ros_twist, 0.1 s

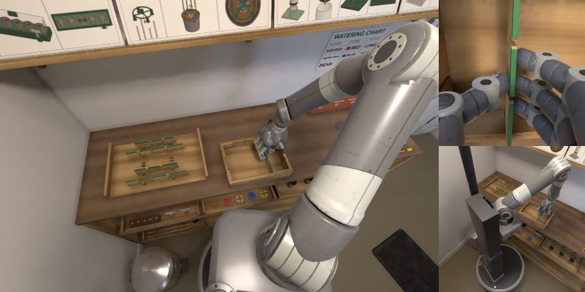R 503 -12 76, -6 10 -99, -29 95 11, 0, tips 0 -13 175, 30 10 178, 0 10 178, -30 10 178. Base. Head 5 58. Camera 9 163 885, 53 5 -85, 9 -100 0

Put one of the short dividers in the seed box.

twist: {linear: {x: -0.004, y: 0.006, z: -0.013}, angular: {x: 0.00, y: 0.00, z: 0.00}}
gripper: {position: 0.000}
thumb: {thumb_x: 0.000, thumb_y: 0.000, thumb_z: 0.000}
index: {index_x: 0.000, index_y: 0.000, index_z: 0.000}
middle: {middle_x: 0.000, middle_y: 0.000, middle_z: 0.000}
ring: {ring_x: 0.000, ring_y: 0.000, ring_z: 0.000}
cmd_vel: {linear: {x: 0.000, y: 0.000}, angular: {z: 0.00}}
head: {pan: 0.00, tilt: 0.00}
